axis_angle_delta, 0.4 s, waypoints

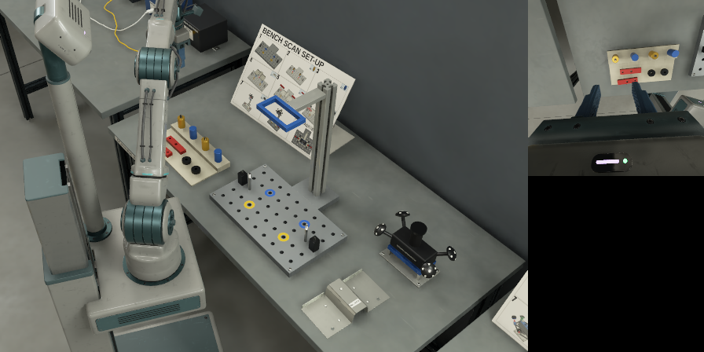R 252 587 293, 0 0 -100, 37 -93 0, 50. Base. Camera 4 -1141 1504, 21 68 -70, 96 -28 2

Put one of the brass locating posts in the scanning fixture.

position: 0.0 0.0 -9.8; rotation: -0.94 0.35 -0.03 0.1
base: 0.0 0.0 0.0
